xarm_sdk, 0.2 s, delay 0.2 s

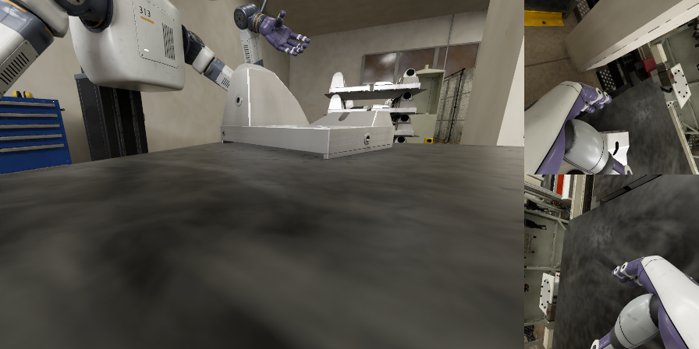R 445 -502 947, 91 42 -8, 30 -76 -58, 96, tips 15 -12 123, 21 106 124, 4 106 125, -13 107 122, -28 104 102. L 513 177 1049, 68 -70 -23, -52 -68 52, 96, tips 15 12 123, 21 -106 124, 4 -106 125, -13 -107 122, -28 -104 102. Base. Camera 693 -592 767, -35 91 -24, 94 35 0
right.set_servo_cartesian([445.1, -501.9, 946.5, -97.4, -54.0, -59.4])
right.set_gripper_position(850)
right.move_thumb(14.9, -12.0, 123.1)
right.move_index(21.1, 105.7, 124.2)
right.move_middle(4.0, 106.2, 125.3)
right.move_ring(-12.5, 106.7, 121.6)
right.move_little(-28.1, 104.4, 102.2)
left.set_servo_cartesian([513.4, 176.8, 1048.8, 113.7, -55.2, 24.3])
left.set_gripper_position(850)
left.move_thumb(15.1, 12.0, 123.1)
left.move_index(21.1, -105.6, 124.2)
left.move_middle(4.0, -106.2, 125.3)
left.move_ring(-12.5, -106.9, 121.5)
left.move_little(-28.1, -104.4, 102.2)
base.move(0.0, 0.0, 0.0)

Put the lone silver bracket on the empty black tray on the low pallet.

right.set_servo_cartesian([489.5, -444.8, 922.6, -100.4, -37.7, -59.5])
right.move_thumb(14.9, -11.9, 123.1)
left.set_servo_cartesian([511.8, 226.4, 1009.9, 114.8, -37.3, 25.8])
base.move(0.0, 0.2, 0.0)
